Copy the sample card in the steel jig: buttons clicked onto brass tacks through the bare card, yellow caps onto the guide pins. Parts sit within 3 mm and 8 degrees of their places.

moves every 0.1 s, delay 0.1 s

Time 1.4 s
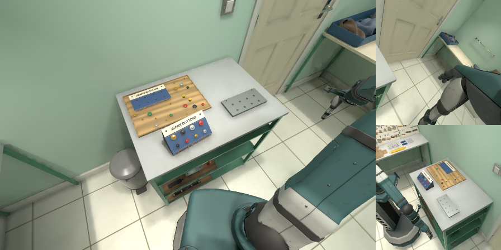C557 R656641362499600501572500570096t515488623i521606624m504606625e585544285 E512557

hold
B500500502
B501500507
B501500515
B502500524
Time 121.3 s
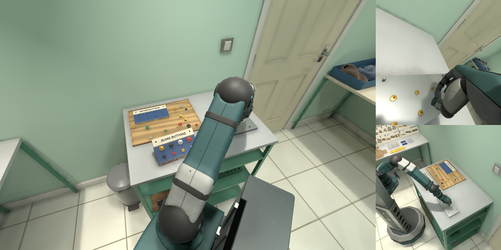C546 R581674420499600499554501584000t518540606i519551608m507543567e532566336 E440546

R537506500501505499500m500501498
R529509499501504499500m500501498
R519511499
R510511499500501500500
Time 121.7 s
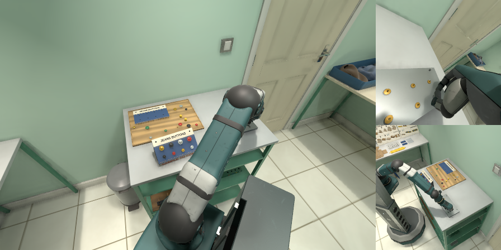C546 R594677420500600500559500581000t518540606i519551607m507544565e538572337 E440546

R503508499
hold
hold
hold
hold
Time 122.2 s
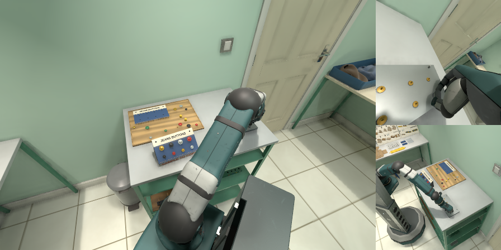C546 R594679420500600500559500581000t518540606i519551607m507544564e539573338 E440546

R497495500
R492490500500499500500
R483489501500497500500
R475491501500496500500
R466494501500495500500t500499500i500502500m500500502
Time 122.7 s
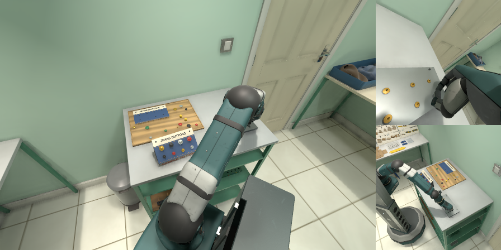C546 R590676420500600500557500582000t518540606i519551607m507544564e536569337 E440546

R460496501500493500500t500492501i499510500m500498504
R452498501499491499500t499487501i498515500m499500506
R448500502499490499500t499488500i498514500m499500506
R445500502499488498500m500500506
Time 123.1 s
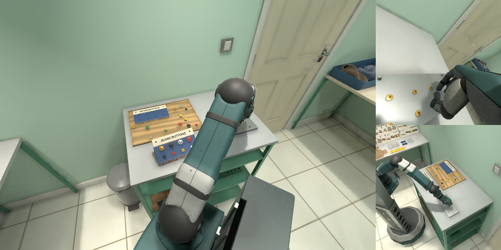C546 R573674420501600499548500588006t517532607i518562607m506543569e528563336 E440546

R443500502499487498500m500500502
R442500502499487498500m500500502
R443500503499486498500
R443499503499486497500
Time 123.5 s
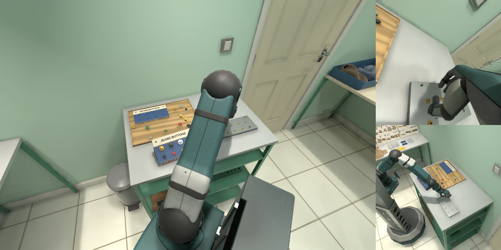C546 R551674421505600499532499595014t517527606i517568607m506543573e518558336 E440546

R442500502499485497500m500500501
R441500502499485497500
R441500502499486498500
R441500502499486498500
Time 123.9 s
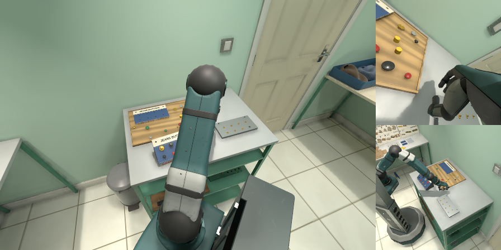C546 R528674422510600499511500599014t517527606i517568607m506543574e508555336 E440546

R442500502500486498500
R443501501500486498500
R444501501500487499500
R449502501500489499500
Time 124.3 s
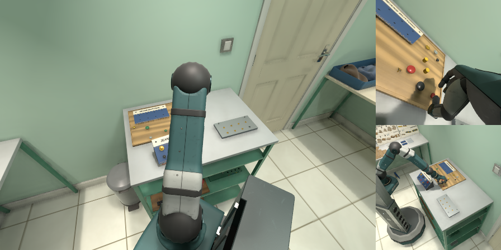C546 R505675422513599501491500600014t517527606i517568607m506543574e499554337 E440546

R455504501500490500500
R463508501500493500500
R471511500500495500500
R482512500500497500500
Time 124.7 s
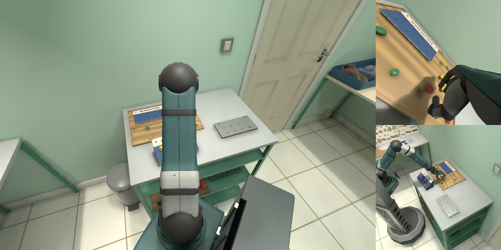C546 R489677423514599503478500598014t517527606i517568607m506543574e493556339 E440546

R490511500
R496507500
R498503500500500500500
hold
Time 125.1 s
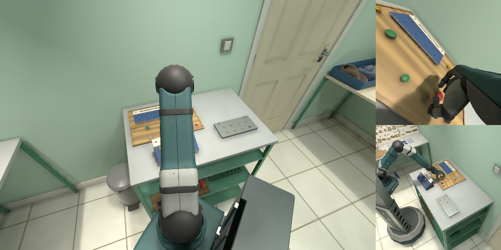C546 R485681423513599503476500597014t517527606i517568607m506543574e492558340 E440546

hold
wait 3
R500503499
R500506498501500500500
R500507499
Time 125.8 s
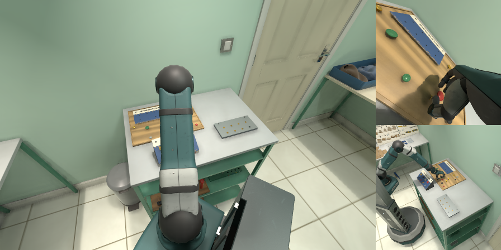C546 R485682423513599503476500597014t517527606i517568607m506543574e492559341 E440546

R500505500
R499502503
R498500506
R497499508
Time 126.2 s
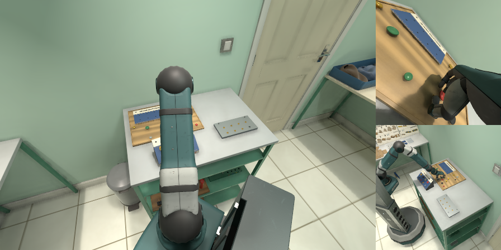C546 R485683424513599504476499597014t517527606i517568607m506543574e492560342 E440546

R497500509500499500500
R497500509
R498500508
hold
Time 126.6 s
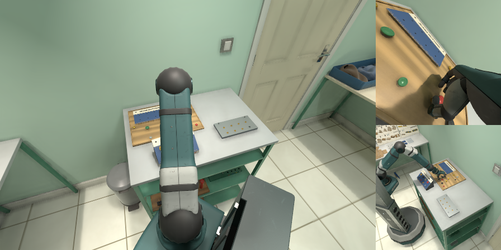C546 R484683427513599504475500597014t517527606i517568607m506543574e491562344 E440546

R499500501
R499497500
R500493500t501504500i501495500
R501490499
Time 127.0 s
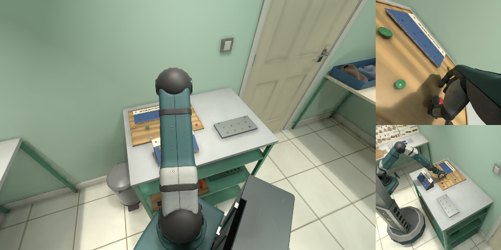C546 R483682427513599504475500597013t517527606i517567608m506543574e491561343 E440546

R503489497t501504500
R506492492499502501500i500496500
R508496487499504502500
R507503488t500502500
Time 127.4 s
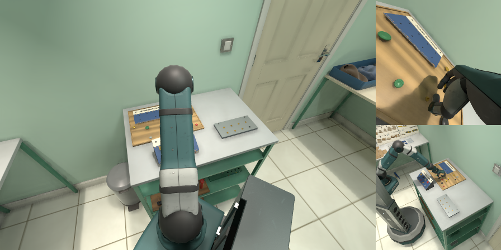C546 R485679424512599503478500598006t518531606i518562608m506543574e492558340 E440546

R505507493t500499500
R503506498500501500500t500501499i501497499m500500497
Rt500499500i500499500m500501500
Rt500502499i500497499m500500499
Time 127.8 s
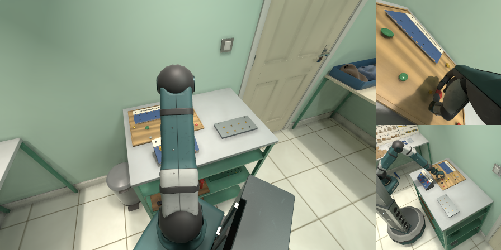C546 R487681423512599503479500598005t518532606i518560607m506544572e493558340 E440546

Rt500501501i500501501m500500502
hold
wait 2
R496505500500499500500
R493510500
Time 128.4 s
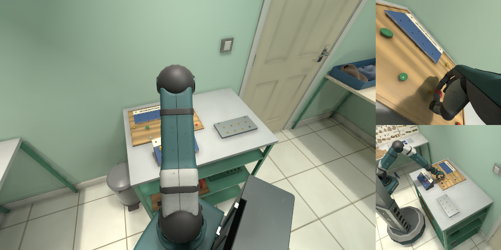C546 R487681423512599503479500598004t518533607i518561608m506543574e492558341 E440546

R494512500499499500500
R497510500
R499507500
R499504500
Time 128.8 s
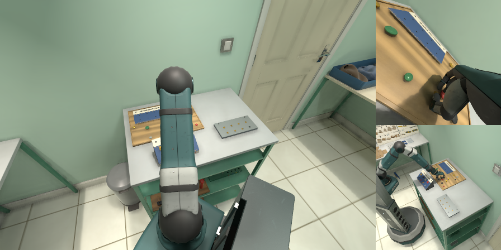C546 R485685423512599502478500598004t518533607i519561608m506543574e492561343 E440546

Ri499501500
hold
Rt500505500i500496501
hold
hold
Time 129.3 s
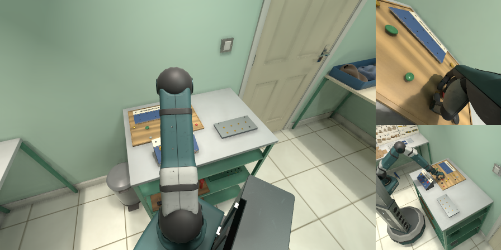C546 R484685423511599503478500598002t518535607i518559608m506543574e491561343 E440546

Ri501495500
Rt500497500i500499500
Rt500499498i500497498m500500499
Rt500502498i500496498m500500497
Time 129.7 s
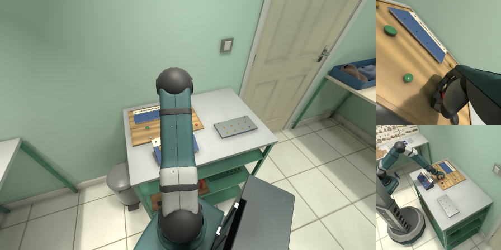C546 R484685423511599503478500598000t518536607i518558608m506543574e492561343 E440546

hold
Rm500500497
Ri501496499m500500497
Rm500500497
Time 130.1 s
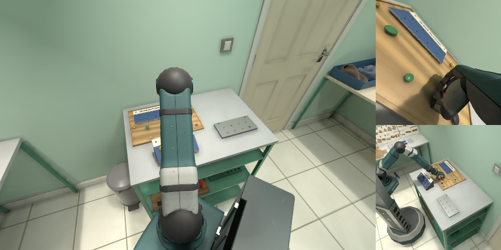C546 R484685423511599503478500598000t518536606i518557607m506544571e492561343 E440546

Rm500500497
R501497499m500500497
R502490499
R506481500500501500500m500500497
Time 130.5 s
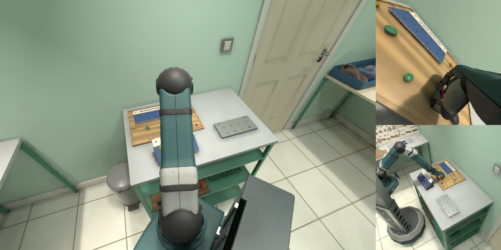C546 R485684423512599502478500598000t518536606i519557608m506544567e492560342 E440546

R513477500500502500500
R525478499500505500500
R536482499500507500500
R546489499500509500500
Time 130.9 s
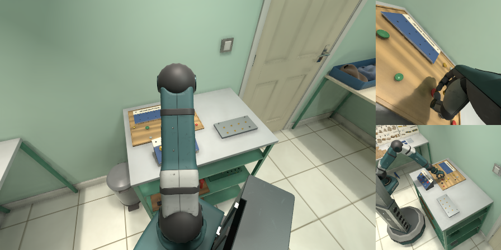C546 R492676423512599502483500599000t518536606i519557608m506544565e496555337 E440546

R554496499500510500500
R559500498500511500500
R560500498500511500500
R560500498500511500500
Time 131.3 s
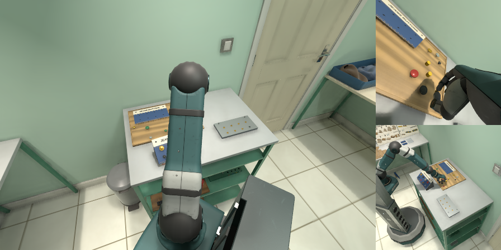C546 R513674422512599500498500600000t518536606i519557608m506544565e505554336 E440546

R560500498500511500500
R560500498500511500500
R561499498500511499500
R561499497500510499500
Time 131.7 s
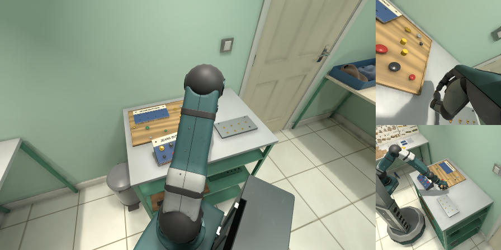C546 R537674421511599498514500599000t518536606i519557608m506544565e514557336 E440546

R560500497500510499500
R560500497500510500500
R560500497500510500500
R560500498500510499500
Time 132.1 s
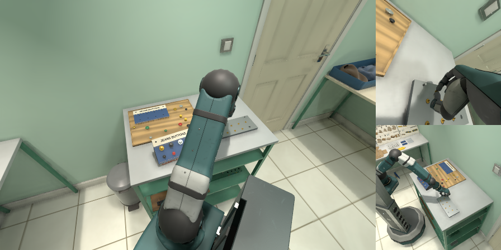C546 R561674420511599496528501596000t518536606i519557608m506544565e524561336 E440546

R559500498500509499500
R554501498501508499500
R548503498501507499500
R539506498500505500500
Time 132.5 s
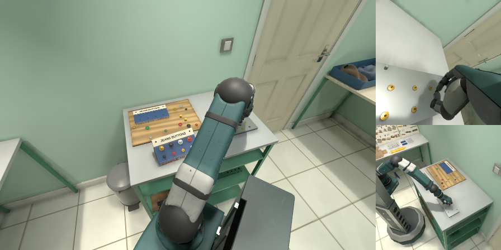C546 R583674420511599495540500592000t518536606i519557608m506544565e534567337 E440546

R531508499500504500500
R520511499
R511511499501502499500
R504508499
